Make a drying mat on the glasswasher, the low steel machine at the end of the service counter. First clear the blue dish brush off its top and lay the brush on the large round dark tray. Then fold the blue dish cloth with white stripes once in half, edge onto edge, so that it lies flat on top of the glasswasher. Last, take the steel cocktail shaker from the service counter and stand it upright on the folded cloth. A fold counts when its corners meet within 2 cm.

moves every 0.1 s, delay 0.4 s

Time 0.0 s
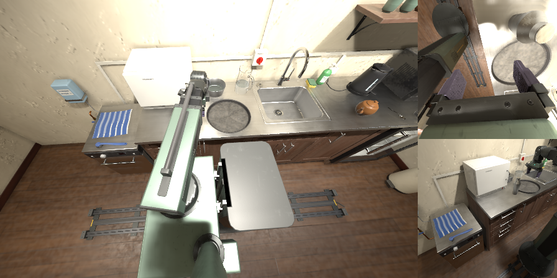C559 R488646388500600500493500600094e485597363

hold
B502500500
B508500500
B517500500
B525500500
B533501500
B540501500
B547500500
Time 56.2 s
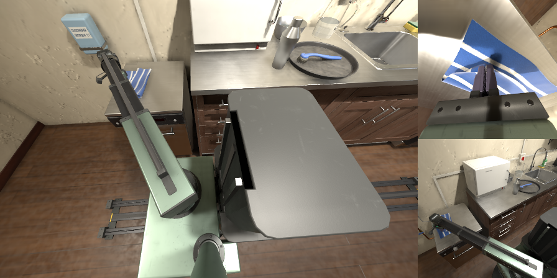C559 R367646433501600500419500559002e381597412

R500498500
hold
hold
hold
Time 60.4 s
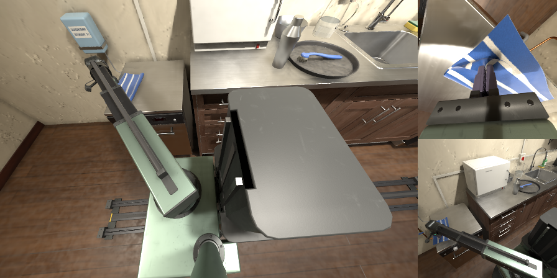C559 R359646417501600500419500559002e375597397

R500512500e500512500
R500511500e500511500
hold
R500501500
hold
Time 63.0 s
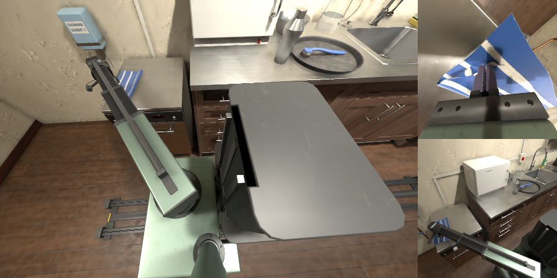C559 R361646417500600500418500557002e376597397

R520500502500493500500
R516500502501495500500
R509500501
R503500500500499499500
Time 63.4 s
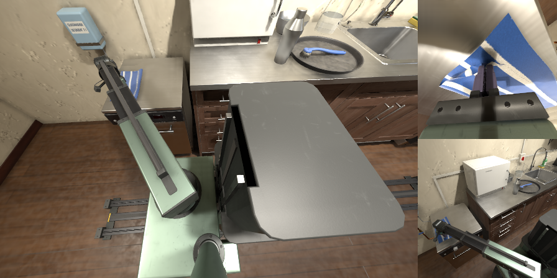C559 R371646418501600500412501548002e384597397

hold
hold
hold
R500495500e501495500
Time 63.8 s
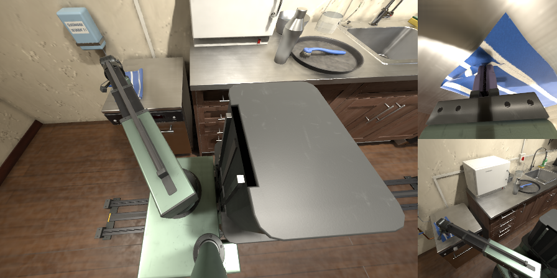C559 R377646418500600501410500543002e390597397

R500487500e501486500
R501479500e501481500
R500475500e501478500
R500475500e500478500
R500479500e500479500
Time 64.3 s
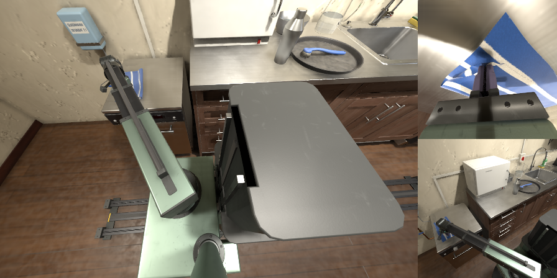C559 R377646418501600500410501543002e390597397

R500487500e501487500
hold
hold
hold
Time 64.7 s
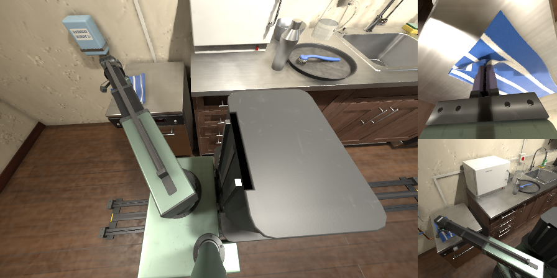C559 R377646418501600500410501543002e390597397

hold
R478500503500507500500
R459500505500512500500
R469500504500508500500
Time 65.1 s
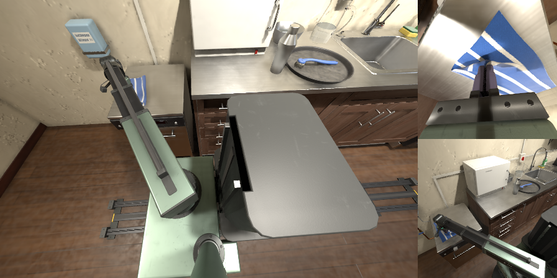C559 R377646418501600500410501543002e390597397

R490499501
hold
hold
hold
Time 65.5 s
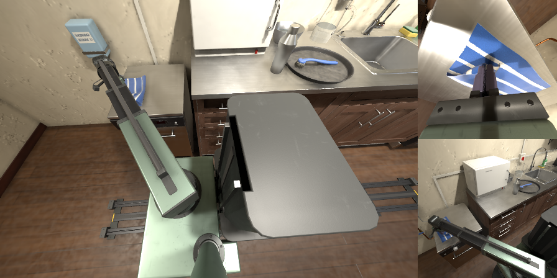C559 R366646420501600500415501552002e382597399

hold
R500500500500501500500
hold
hold
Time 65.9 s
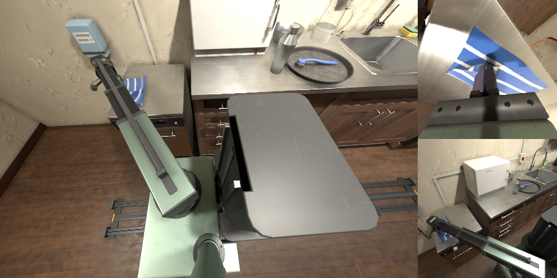C559 R365646420501600500415501553002e380597399

R499500489
R499500480
R500500485
hold
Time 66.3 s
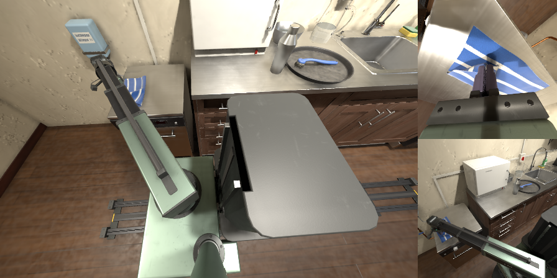C559 R365646420501600500416501554002e380597399

hold
hold
hold
hold
